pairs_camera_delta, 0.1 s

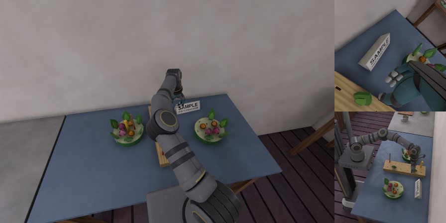R 44 -43 857, -44 60 67, 90 23 38, 25, tips 12 20 105, 18 58 105, 3 58 105. Base. Camera 745, 0 -68 -74

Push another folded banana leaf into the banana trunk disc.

position x=-15 y=-5 z=+14 rotation rx=+1.7 ry=-4.5 rz=-4.2 grip=-1 thumb thumb_x=+0 thumb_y=+0 thumb_z=+0 index index_x=+0 index_y=+0 index_z=+0 middle middle_x=+0 middle_y=+0 middle_z=+0 | base forward=+0 left=+0 turn_left=+0.0
